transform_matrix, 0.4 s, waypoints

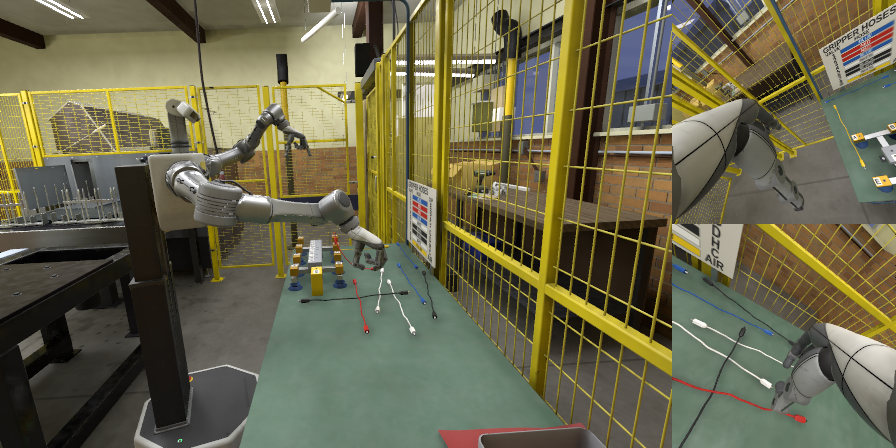R 599 -546 988, -5 5 -100, 90 -44 -7, 13, tips 16 30 122, 18 71 124, 7 47 80, -11 43 71. L 578 263 1340, 0 0 -100, -100 0 0, 73, tips 9 10 133, 17 -112 134, 7 -47 81, -11 -44 72. Base. Camera 190 -1476 1369, 31 93 -22, 95 -32 -4
right matrix: 0.440 0.897 -0.054 0.599 0.898 -0.437 0.053 -0.546 0.024 -0.071 -0.997 0.988; gripper: 0.013; thumb: 0.016 0.030 0.122; index: 0.018 0.071 0.124; middle: 0.007 0.047 0.080; ring: -0.011 0.043 0.071
left matrix: 0.000 -1.000 -0.002 0.578 -1.000 0.000 0.001 0.263 -0.001 0.002 -1.000 1.340; gripper: 0.073; thumb: 0.009 0.010 0.133; index: 0.017 -0.112 0.134; middle: 0.007 -0.047 0.081; ring: -0.011 -0.044 0.072
base: 0.000 0.000 0.000

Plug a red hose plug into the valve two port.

right matrix: 0.470 0.883 0.002 0.614 0.883 -0.470 -0.004 -0.569 -0.003 0.003 -1.000 0.888; middle: 0.007 0.047 0.079; ring: -0.011 0.044 0.071
left index: 0.017 -0.112 0.135
